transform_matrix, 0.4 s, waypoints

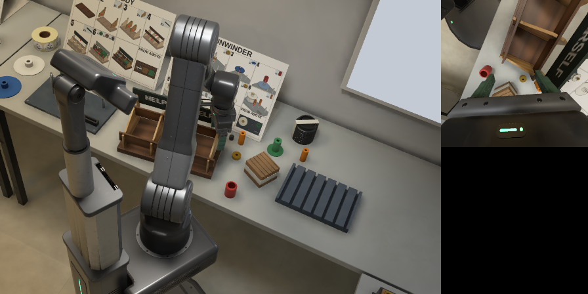R 385 185 166, -1 1 -100, 43 90 0, 88. Base. Camera -449 -678 1507, 46 46 -76, 79 -60 11
matrix: -0.903 0.429 -0.007 0.385 0.429 0.903 0.008 0.185 0.010 0.004 -1.000 0.166; gripper: 0.088
base: 0.000 0.000 0.000

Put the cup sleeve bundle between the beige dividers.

matrix: -1.000 0.014 -0.009 0.461 0.014 1.000 0.002 0.068 0.009 0.002 -1.000 0.126; gripper: 0.110
